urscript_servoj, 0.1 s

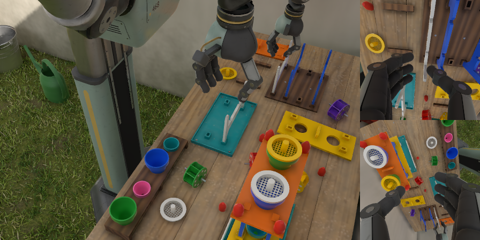R joints 158 45 -131 127 -74 42 -5, 399 -249 475, 0 0 -100, -97 23 0, 53, tips 0 -37 145, 23 34 146, 0 34 146, -23 34 146. L joints 102 65 -122 116 -71 -1 -41, 407 355 172, -8 0 -100, 100 0 -8, 24, tips 0 21 144, 23 -20 146, 0 -20 146, -23 -20 146. Torso joints 774. Base. Camera 553 -768 943, -31 62 -72, 90 43 -1
servoj([2.7537, 0.7868, -2.2925, 2.2229, -1.2871, 0.7281, -0.0893]) # right
rq_move(148) # right
set_thumb([0.000, -0.037, 0.145]) # right
set_index([0.023, 0.034, 0.146]) # right
set_middle([0.000, 0.034, 0.146]) # right
set_ring([-0.023, 0.034, 0.146]) # right
servoj([1.7743, 1.1319, -2.1265, 2.0279, -1.2473, -0.0245, -0.7158]) # left
rq_move(207) # left
set_thumb([0.000, 0.021, 0.144]) # left
set_index([0.023, -0.020, 0.146]) # left
set_middle([0.000, -0.020, 0.146]) # left
set_ring([-0.023, -0.020, 0.146]) # left
set_torso([0.774])
set_base([0.000, 0.000, 0.0000])

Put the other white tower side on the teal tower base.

servoj([2.7530, 0.7857, -2.2931, 2.2213, -1.2873, 0.7279, -0.0904]) # right
rq_move(147) # right
servoj([1.7340, 1.1712, -2.1411, 1.9274, -1.2007, -0.0412, -0.8510]) # left
set_base([0.000, 0.000, 0.0003])
